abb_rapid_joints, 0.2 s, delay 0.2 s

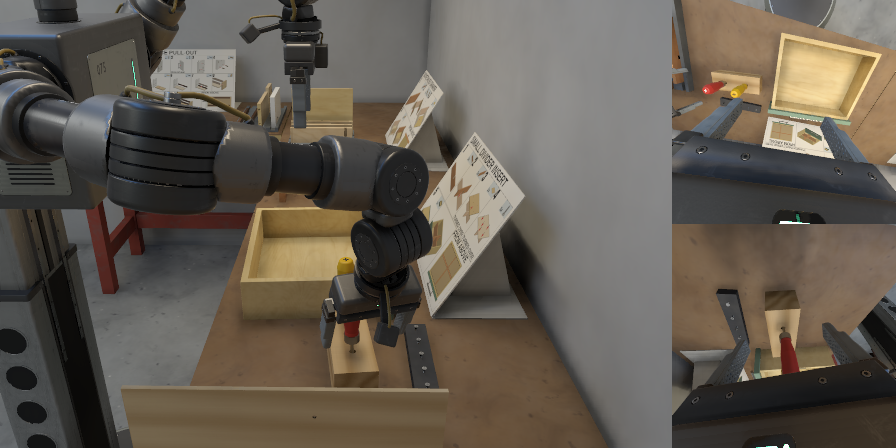R joints 95 43 -110 78 -67 30 20, 560 -320 983, -13 39 -91, -95 -31 0, 102. L joints 142 -6 -121 95 -47 48 -164, 457 -23 1230, 0 0 -100, 0 100 0, 110. Torso joints 805. Base. Camera 530 -995 1469, -1 91 -42, 100 2 0
T_ROB_R: MoveAbsJ [94.9,43.1,-109.5,77.8,-66.9,29.8,19.6], vmax, fine, tool0;
T_ROB_R: g_MoveTo 101.9;
T_ROB_L: MoveAbsJ [141.8,-6.2,-121.1,95.2,-46.6,48.0,-164.1], vmax, fine, tool0;
T_ROB_L: g_MoveTo 110.0;
Set_torso [805.2];
Set_base [0.0,0.0,0.0];

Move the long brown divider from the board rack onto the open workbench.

T_ROB_R: MoveAbsJ [94.1,46.7,-106.9,82.1,-65.0,27.2,24.1], vmax, fine, tool0;
T_ROB_L: MoveAbsJ [140.9,-6.5,-120.6,94.6,-47.7,48.2,-159.9], vmax, fine, tool0;
